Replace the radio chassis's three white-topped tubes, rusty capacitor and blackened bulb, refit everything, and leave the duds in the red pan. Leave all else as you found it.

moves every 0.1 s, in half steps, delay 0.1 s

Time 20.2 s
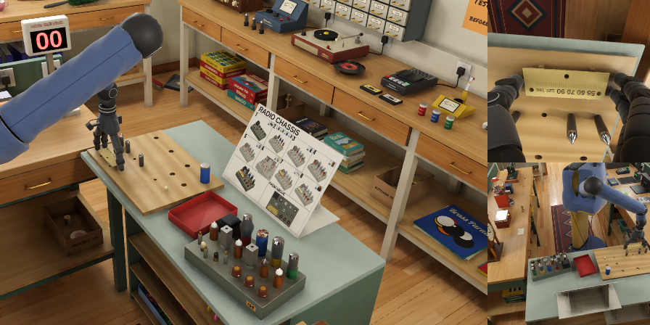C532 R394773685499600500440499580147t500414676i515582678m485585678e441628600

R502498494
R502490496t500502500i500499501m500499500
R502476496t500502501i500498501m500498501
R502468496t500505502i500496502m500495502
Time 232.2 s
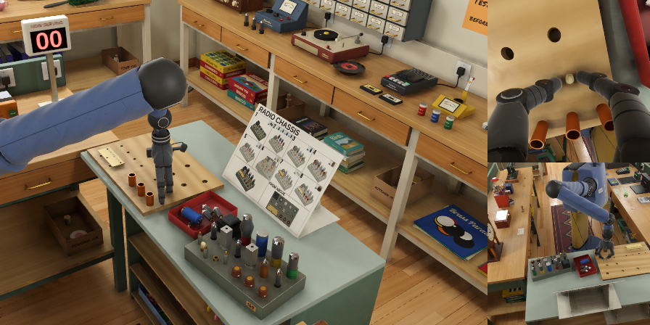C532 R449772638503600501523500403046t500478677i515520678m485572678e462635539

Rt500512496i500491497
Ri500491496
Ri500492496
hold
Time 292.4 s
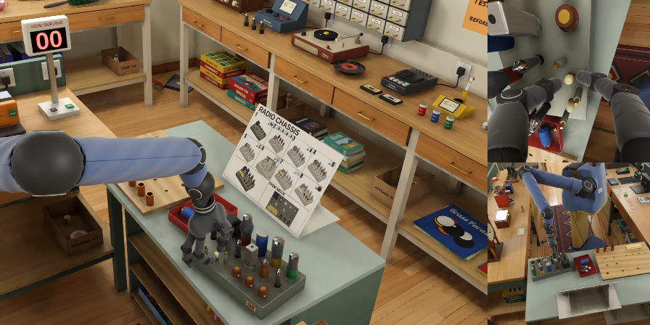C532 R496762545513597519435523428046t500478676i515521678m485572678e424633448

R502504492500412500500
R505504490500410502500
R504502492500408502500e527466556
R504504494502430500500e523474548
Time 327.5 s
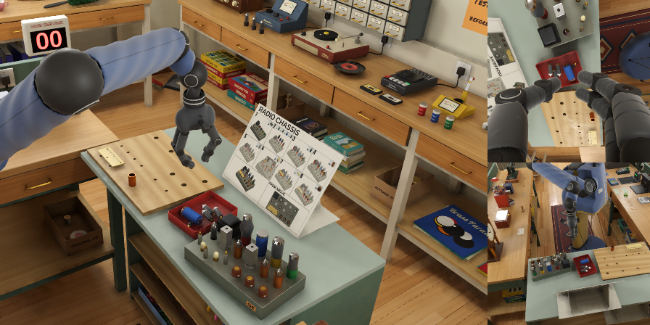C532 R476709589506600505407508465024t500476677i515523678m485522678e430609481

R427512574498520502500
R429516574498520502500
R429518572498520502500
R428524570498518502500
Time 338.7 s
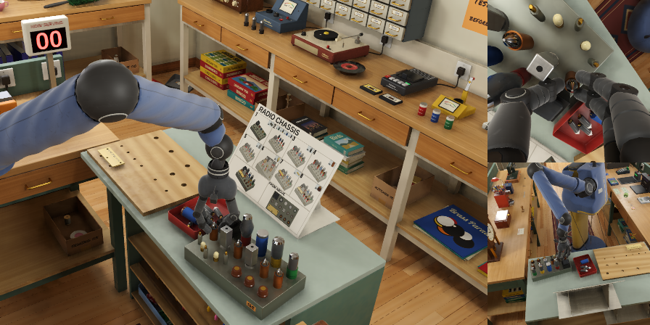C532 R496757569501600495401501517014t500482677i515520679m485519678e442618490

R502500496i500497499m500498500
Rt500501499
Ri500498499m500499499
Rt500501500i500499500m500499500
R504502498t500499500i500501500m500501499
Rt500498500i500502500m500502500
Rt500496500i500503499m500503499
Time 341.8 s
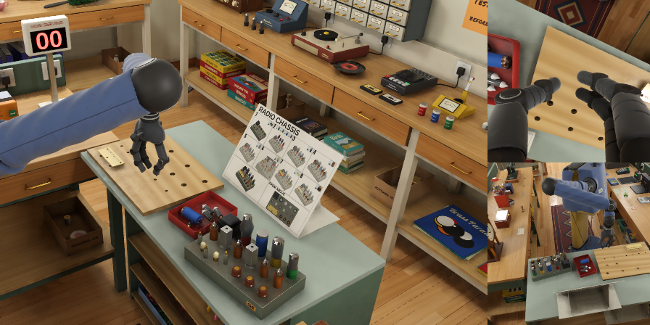C532 R436751637500600498419501559024t500476677i515522678m485523678e461633534

R448508559502512500500e498500592
R448508559502512500500
R446510563502512502500
R442510567504512502500
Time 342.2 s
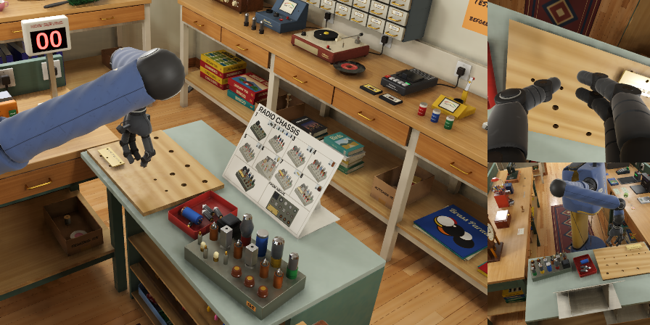C532 R424753651500600498425501566024t500476677i515522678m485523678e459631552

R438510570504514500500
R435508574504514500500
R433508578504514502500
R431508576504514502500
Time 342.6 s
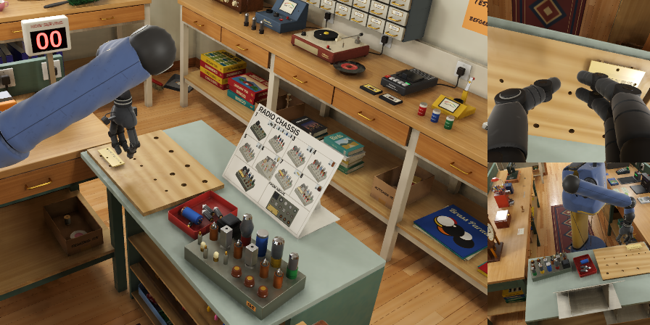C532 R409755667500600499433501574024t500476677i515522678m485523678e450625573

R435508574502514502500
R442510567502514502500
R457508551504510500500
R472506530504506500500
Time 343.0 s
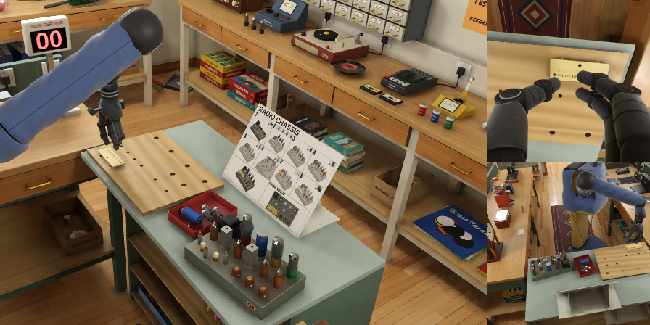C532 R396756682501600499440501580024t500476677i515522678m485523678e441621590

R489502513
hold
hold
hold
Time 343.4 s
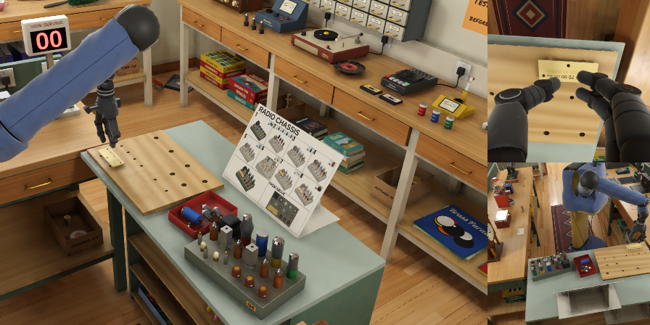C532 R394756684500600500441500581024t500476677i515522678m485523678e440621592

hold
hold
R502500496
R504498496
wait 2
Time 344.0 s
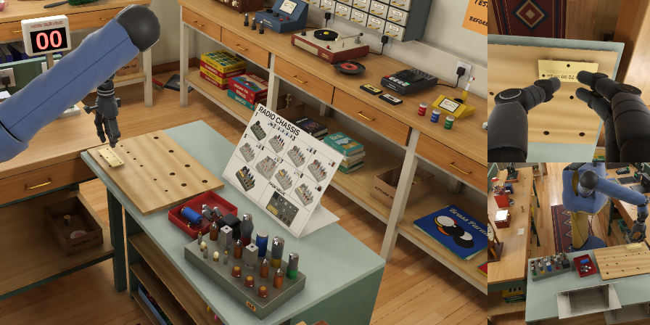C532 R395756684500600501441500581024t500476677i515522678m485523678e440621592

hold
R500512498t500493500i500507500m500507500
R500522498t500485500i500516500m500515500
R500528498t500478500i500523500m500522500
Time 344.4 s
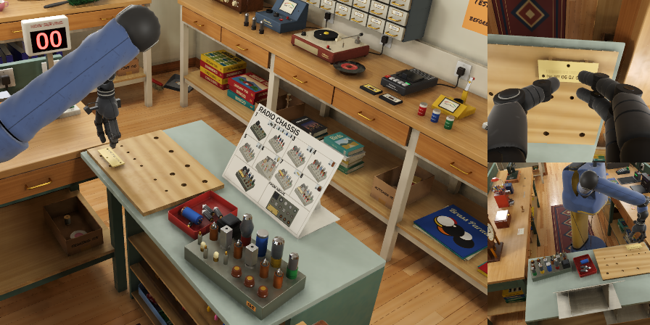C532 R394758684500600500441500581038t500469677i515529678m485529678e440622593

R500528498t500475500i500526500m500526500
R500528496t500474500i500527500m500527500
R502528496500500502500t500474500i500527500m500527500
R502528496t500474500i500527500m500525500
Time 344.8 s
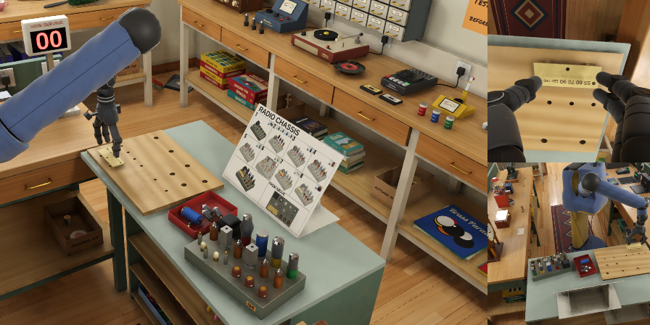C532 R394764684500600500441500581102t500437677i515562678m485561679e441625596

R502528496500500500500t500482500i500519500m500520500
R502526496t500487499i500513499m500514499
R502526498t500493499
R502524498
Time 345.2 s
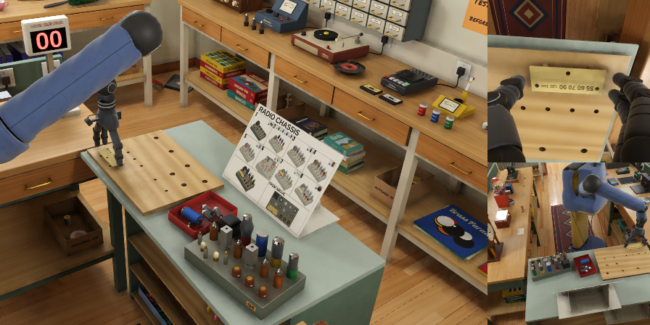C532 R394770684500600500441500581143t500416677i515582678m485582678e441627598

R502520496i500501500
R502512496
hold
hold
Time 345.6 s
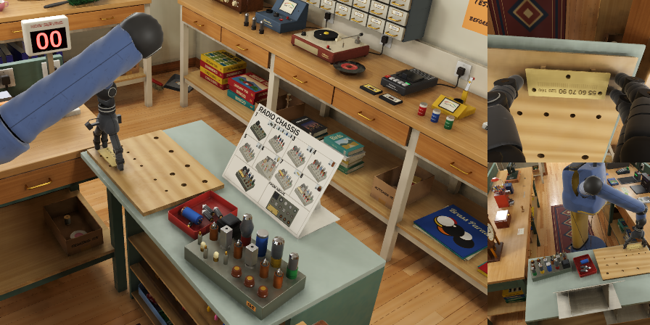C532 R394773684500600500441500581146t500414676i515583678m485583678e441628599

hold
Rt500510500i500491500m500491500
Rt500504501i500498501m500498501
Rt500506501i500496501m500496501
Rt500501500i500496500m500496500
Ri500497499m500497499
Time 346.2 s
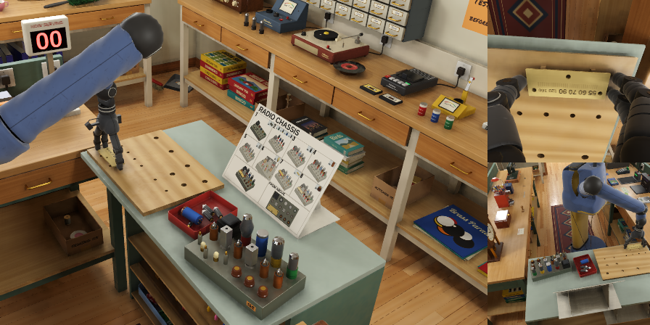C532 R394773684500600500441500581135t500421677i515579679m485579679e441628599

Rt500502499i500497499m500497499
Rt500503500i500497500m500497500
Rt500501500m500497500
Rt500503501i500496501m500497501
Rt500509502i500493501m500493501
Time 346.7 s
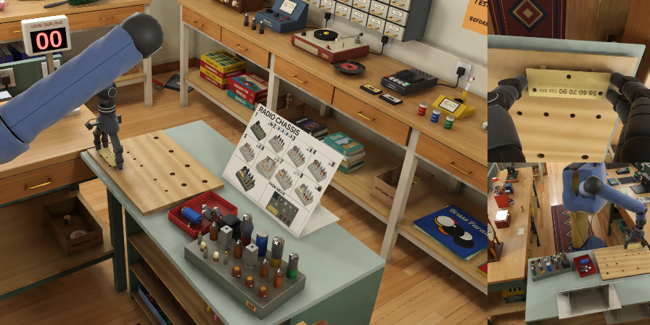C532 R394773684500600500441500581130t500422677i515574678m485574678e441628599

R502502500t500513503i500491502m500491502
hold
R504496496t500514501i500489501m500490501
R504486492t500513501
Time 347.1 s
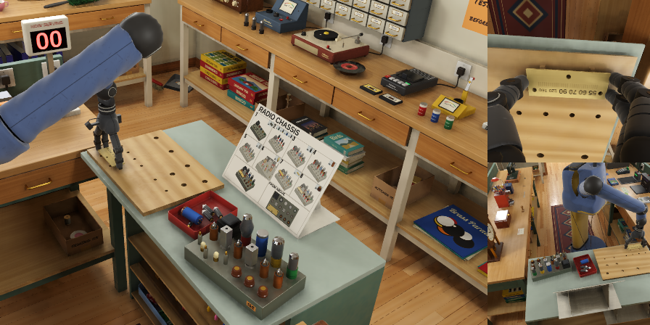C532 R394772684500600500441500581127t500424677i515573679m485573678e441628599

R515478479m500489501
R535474456500498500500i500490501m500490501
R552472435t500512502i500491501m500491501
R561470420500498500500t500511502i500492501m500492501
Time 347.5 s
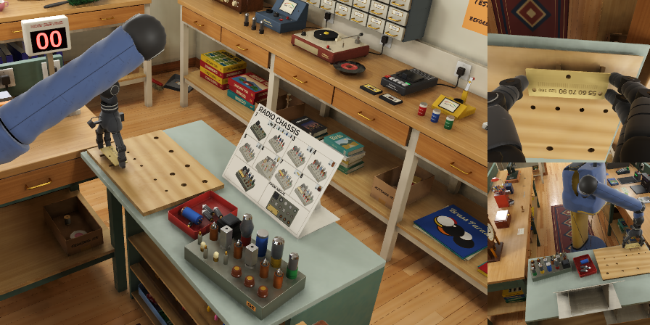C532 R400767676500600500440500580127t500423677i515573678m485573678e447627587

R566472412498498500500t500509501i500493501m500493501
R566476410498498500500i500494501m500494501
R563480416498498500500t500508501
R559484423498498498500i500495501m500495501e526522433
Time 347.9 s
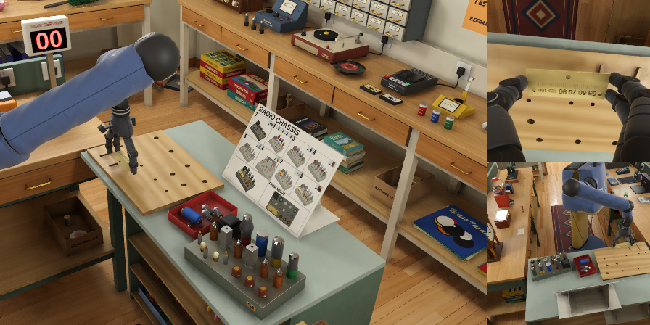C532 R414761658499600501439499579128t500423676i515573678m485573678e458632562

R554486429498498498500t500507502
R550486437498498498500
R544486443t500508502e510514461
R541486444t500509501i500494501m500494501e512524465
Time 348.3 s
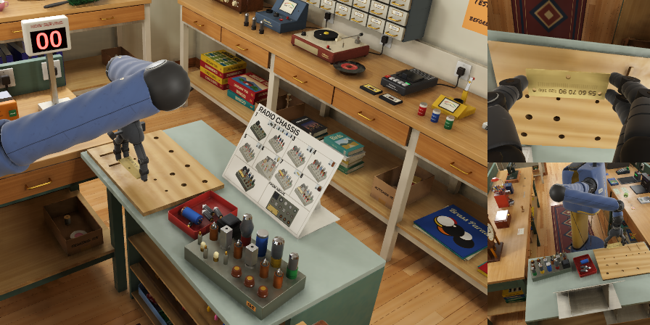C532 R423758644499600501437498578128t500423677i515573678m485573678e465642543

R541488446496498498500t500510501i500493501m500493501e508512464
R541490448e490472471
R539490448e474436474
R537490446498500498500e468426470
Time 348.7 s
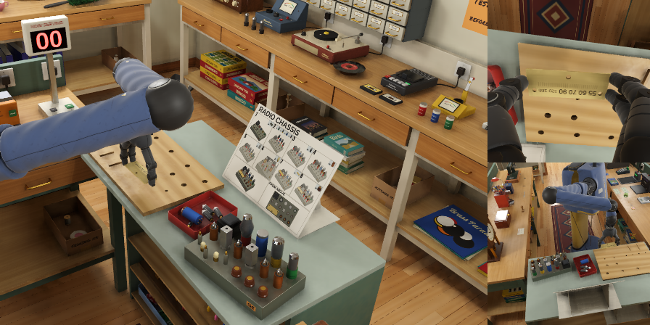C532 R431755634499600500437499577127t500423677i515573678m485573678e464642531

R541490444e472444464
R546490441500498500500e480468459
R548490439
R552488431500498500500t500508502
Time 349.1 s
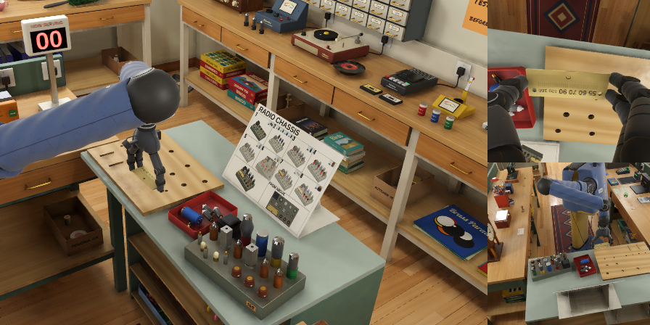C532 R440753622499600500436499577127t500423677i515573678m485573678e459633516

R557486423498496498500
R561484418i500494501m500494501
R561484414498498500500t500509501
R564486412500498500500
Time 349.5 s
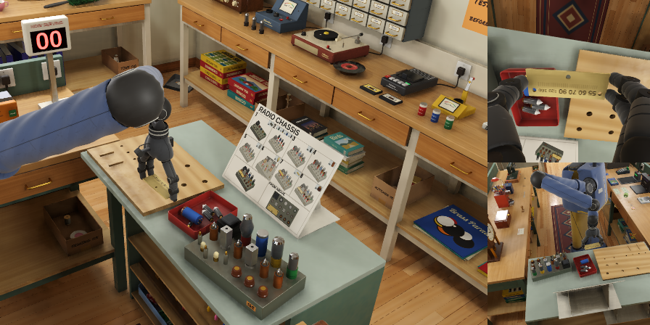C532 R453749604499600500434500575128t500423677i515573678m485573678e451626499

R566486408500498500500
R566488408498496500500
R566488410
R564492412498498498500
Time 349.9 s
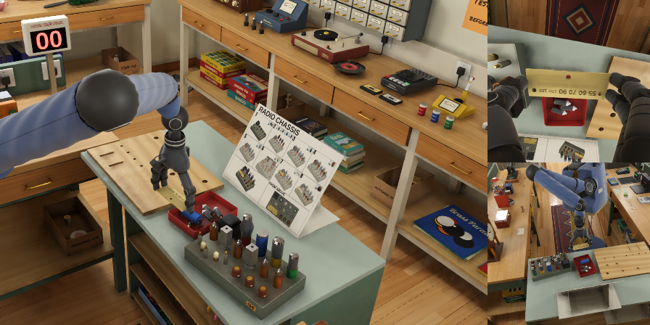C532 R467746585499600500432499574128t500423677i515573678m485573678e441621483

R564494412500498498500
R564498412
R564500408498498500500
R564504410498496500500
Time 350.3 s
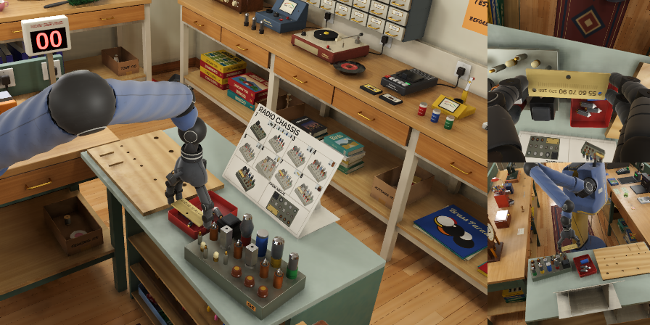C532 R481745566499600500431499572128t500423677i515573678m485573678e433618473

R565510414
R554518429498498498500
R537524452
R520522473
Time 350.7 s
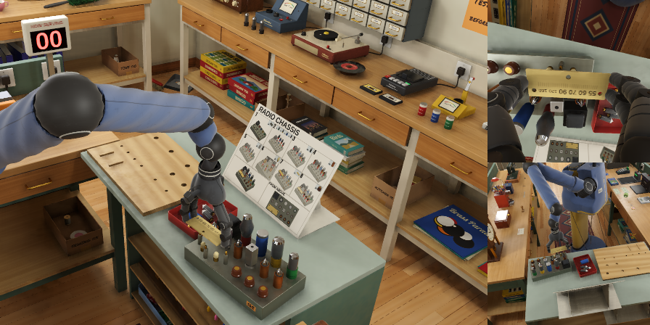C532 R492747551499600500430500571128t500423677i515573678m485573678e430617469

hold
hold
hold
R502504498
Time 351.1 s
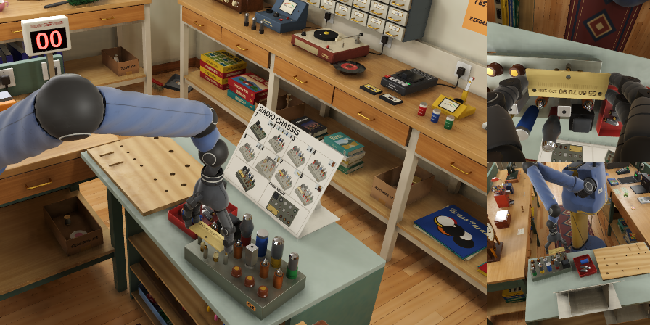C532 R492748549500600499430500571128t500423677i515573678m485573678e430618469

hold
hold
R502506498
hold
hold
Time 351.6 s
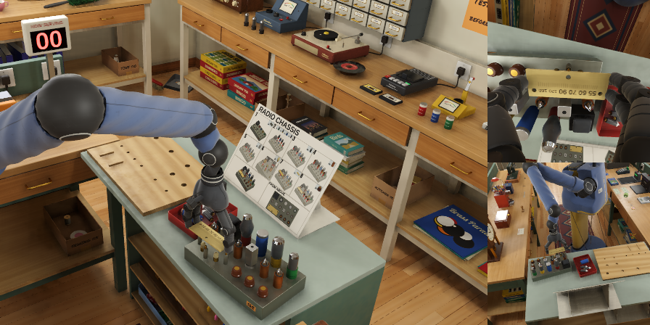C532 R493749550500600499430500571128t500423677i515573678m485573678e430618469

R502506498
R500514498502500500500
R498524498502500498500
R500526498502500498500
R500524498
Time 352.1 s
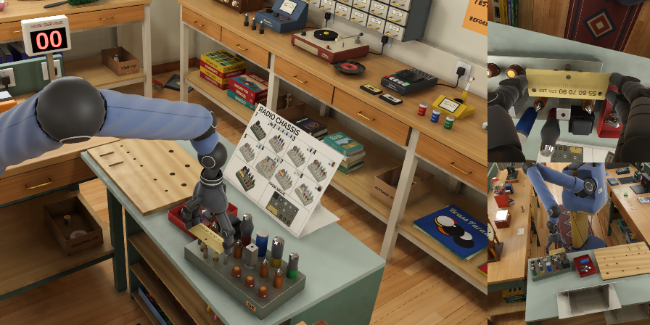C532 R492752550501600500430500571128t500423677i515573678m485573678e431620468

R502522498
R502518498
R502516498
R502518496
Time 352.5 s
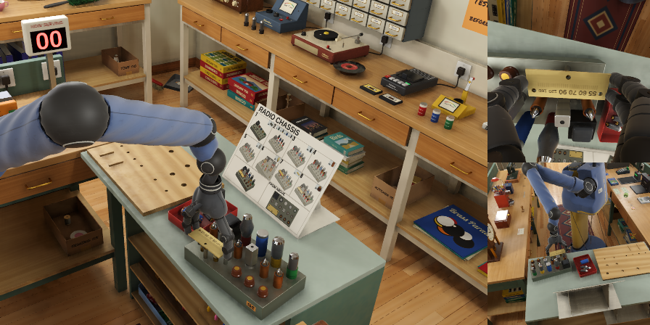C532 R492755550501600501430500571128t500423676i515573678m485573678e432621468

R502520498
R502516498
R502512498
R500510498
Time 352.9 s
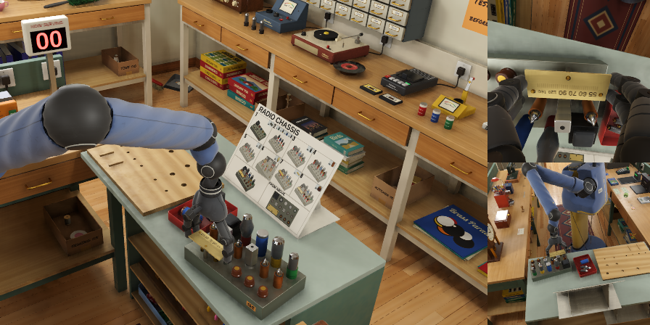C532 R492758550501600501430500571128t500423676i515573678m485573678e433622469

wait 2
Rt500504501i500497500m500497500
Rt500501500i500500501m500500501
Rt500499500i500502500m500502500
Rt500498500i500503500m500503500
Rt500496500i500504500m500504500
Rt500494501i500508500m500508500
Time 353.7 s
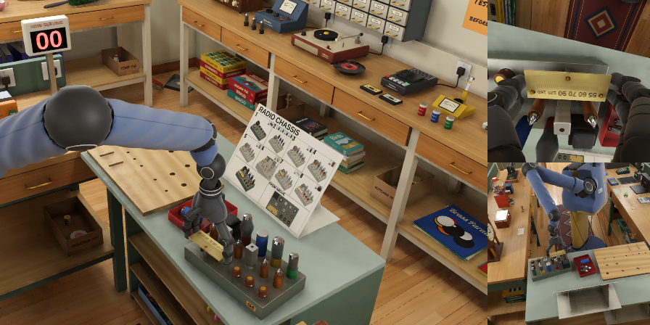C532 R492759550501600500430500571133t500420676i515576678m485576678e433623469

Rt500495500i500507500m500507500
hold
hold
hold
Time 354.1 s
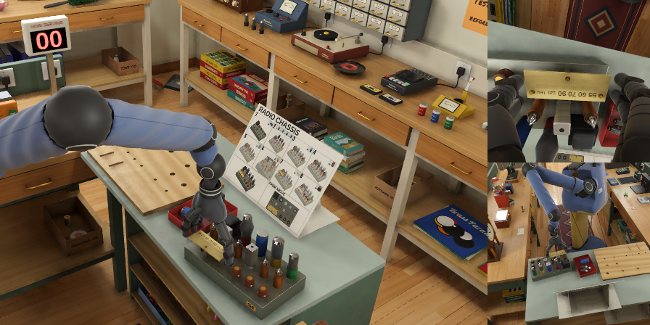C532 R492759550501600501430500571146t500415676i515583678m485583678e433623469

R502494498
R502474498
R498450496
R492428494
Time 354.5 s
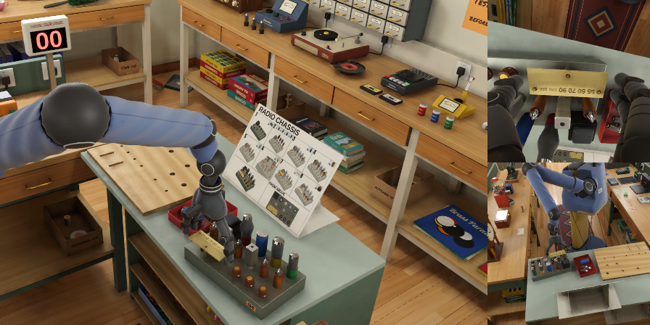C532 R492753550501600501430500571146t500415676i515583678m485583678e431620468

R481416487
R468412474e458482467
R460416465e455490457
R458422463e454490461
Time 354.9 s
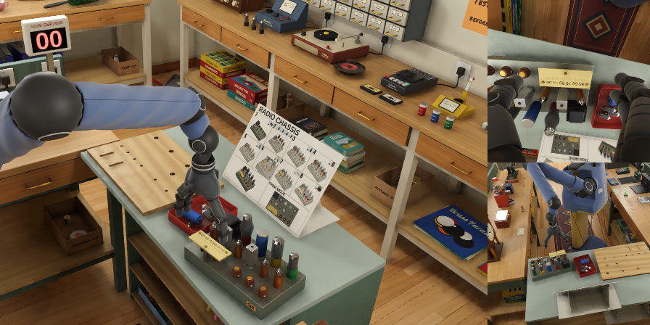C532 R485733545502600501430501571146t500415676i515583678m485583678e419615459

R462436468e462488474
R472454474e479500481
R485472483e497510488
R496492492
